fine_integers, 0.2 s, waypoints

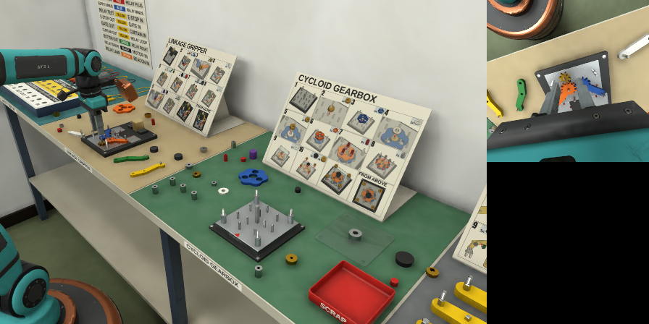R 505 53 920, 0 0 -100, 39 92 0, 31. Base. Camera -370 -927 1498, 77 39 -50, 45 -89 0
50533,5260,92014,6192,30760,-21,3098,0,0,0

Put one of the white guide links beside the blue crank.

51396,9607,93226,10855,29449,-35,3098,2,3,0
